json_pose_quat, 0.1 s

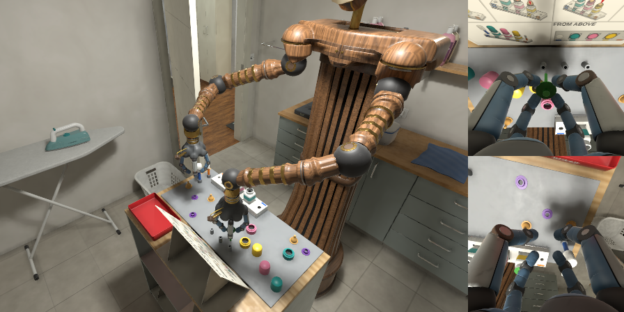R 631 -385 194, 0 1 -100, -57 -82 -1, 47, tips 0 -33 179, 34 0 179, 0 33 178, -33 0 179. L 719 -4 141, 0 -1 -100, 71 -71 1, 37, tips 0 28 179, 28 0 179, 0 -28 178, -28 0 179. Base. Camera 1235 554 1058, -56 -60 -57, -74 67 2
{"right": {"position": [0.631, -0.385, 0.194], "rotation": [0.003, -0.955, 0.296, 0.002], "gripper": 0.047, "thumb": [0.000, -0.033, 0.179], "index": [0.034, 0.000, 0.179], "middle": [0.000, 0.033, 0.178], "ring": [-0.033, 0.000, 0.179]}, "left": {"position": [0.719, -0.004, 0.141], "rotation": [0.003, 0.924, 0.382, 0.001], "gripper": 0.037, "thumb": [0.000, 0.028, 0.179], "index": [0.028, 0.000, 0.179], "middle": [0.000, -0.028, 0.178], "ring": [-0.028, 0.000, 0.179]}, "base": [0.000, 0.000, 0.000]}

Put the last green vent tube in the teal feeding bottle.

{"right": {"thumb": [0.000, -0.034, 0.179], "middle": [0.000, 0.032, 0.178]}, "left": {"position": [0.689, -0.022, 0.174], "rotation": [0.002, 0.924, 0.382, -0.002], "gripper": 0.022, "thumb": [0.000, 0.026, 0.177], "index": [0.023, 0.000, 0.176], "middle": [0.000, -0.023, 0.176], "ring": [-0.023, 0.000, 0.176]}}
